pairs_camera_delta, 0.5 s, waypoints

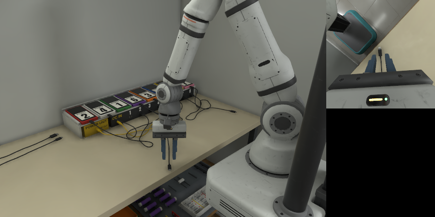R 20 163 947, 0 96 27, -100 0 -1, 24. Base. Camera 600, 0 -90 -43

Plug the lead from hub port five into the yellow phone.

position x=+0 y=+33 z=+12 rotation rx=-0.2 ry=-0.6 rz=-0.1 | base forward=+0 left=+0 turn_left=+0.0
